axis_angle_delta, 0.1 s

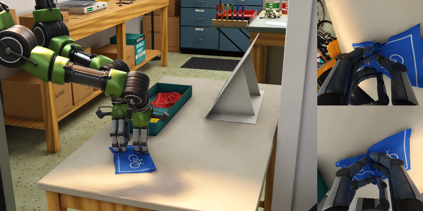R 535 29 32, 0 3 -100, 17 -99 -3, 0, tips 0 -10 145, 12 7 145, -12 7 145. L 472 5 35, 19 -54 -82, -1 83 -55, 0, tips 0 12 144, 12 -5 145, -12 -3 145. Base. Camera 1007 -1136 621, -32 89 -34, 94 33 -1

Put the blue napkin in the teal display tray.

right position: 0.0 -0.2 1.7; rotation: -0.32 -0.02 -0.95 1.6; thumb: 0.0 0.6 -0.2; index: 0.0 -0.2 0.0; middle: 0.0 -0.2 -0.1
left position: -0.2 0.3 1.6; rotation: 0.71 0.57 -0.40 1.2; thumb: 0.0 -0.8 -0.4; index: 0.0 0.6 -0.3; middle: 0.0 0.7 -0.3
base: 0.0 0.0 0.0
